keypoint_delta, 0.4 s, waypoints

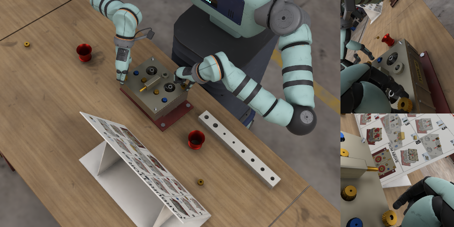R -79 1220 850, 0 100 0, -22 0 -97, 20, tips 12 16 104, 13 62 105, 5 36 62. L 118 1218 823, 0 100 0, 92 0 -40, 5, tips 7 -25 105, 20 -48 106, 5 -38 57. Base. Camera 2143, 5 86 50, 100 -6 0

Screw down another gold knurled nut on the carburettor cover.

R500500500501500504499500496t500500500i500500500m500500500 L500500500495501502504501498t492499500i507500500m500500500 B500500500
